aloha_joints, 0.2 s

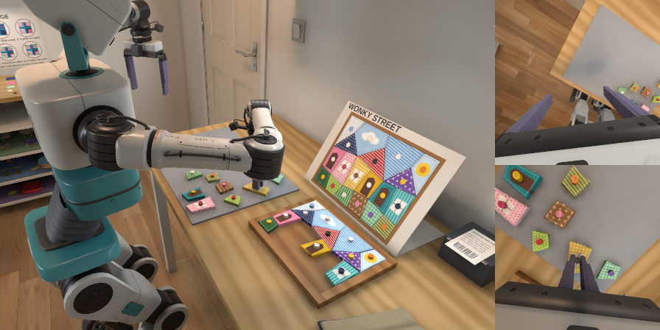R joints 81 37 -88 95 -97 88 -54, 484 -173 812, 0 0 -100, 93 36 0, 12. L joints 117 65 -84 121 -64 110 -89, 332 280 1045, 0 0 -100, 50 -87 0, 128. Torso joints 301. Base. Camera -94 -908 1451, 50 69 -52, 81 -59 0
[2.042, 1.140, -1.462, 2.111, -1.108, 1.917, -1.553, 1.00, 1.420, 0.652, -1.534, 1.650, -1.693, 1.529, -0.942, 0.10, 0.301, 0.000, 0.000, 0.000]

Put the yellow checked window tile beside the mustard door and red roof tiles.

[2.042, 1.140, -1.462, 2.111, -1.108, 1.917, -1.553, 1.00, 1.448, 0.655, -1.516, 1.657, -1.668, 1.562, -0.932, 0.00, 0.301, 0.000, 0.000, 0.000]
